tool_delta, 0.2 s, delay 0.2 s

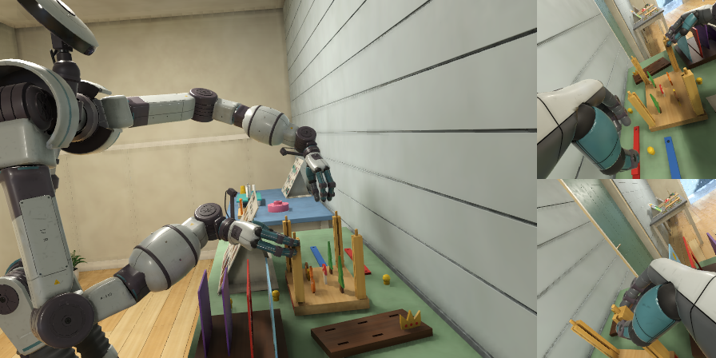R 33 297 1098, 93 35 4, 6 -2 -100, 18, tips 21 39 153, 30 77 154, 6 77 155. L 169 249 1530, 4 99 -13, -35 14 93, 44, tips 21 -25 153, 29 -90 154, 6 -90 154. Base. Camera 1252, -1 11 99, 100 9 0

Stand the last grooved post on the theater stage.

R492499503500500500485t501519494i499488497m500493497 L500500500500500500499t500500500i500501500 B500500500
